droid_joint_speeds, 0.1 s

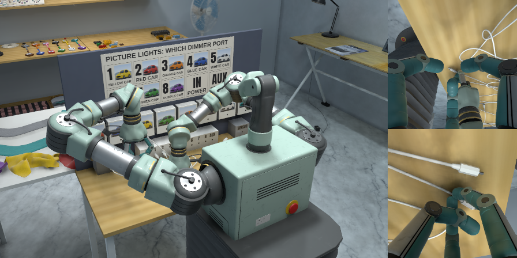R joints 106 3 -120 102 -92 66 117, 411 47 16, -7 6 -100, -69 72 9, 14, tips 0 28 101, 8 4 147, -7 4 146. L joints 116 44 -103 113 -105 107 43, 436 204 187, 0 0 -100, 99 17 0, 28, tips 0 22 133, 20 -11 132, -19 -11 133. Torso joints 280. Base. Camera -667 623 924, 76 -45 -47, -51 -86 0

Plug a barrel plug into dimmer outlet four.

[0.00, 0.00, 0.00, 0.00, 0.00, 0.00, 0.00, 0.91, 0.000, 0.000, 0.000, 0.000, 0.000, 0.000, 0.000, 0.000, 0.000, 0.00, 0.00, 0.00, 0.00, 0.00, 0.00, 0.00, 0.80, 0.000, 0.000, 0.000, 0.000, 0.000, 0.000, 0.000, 0.000, 0.000, 0.000, 0.000, 0.000, 0.00]
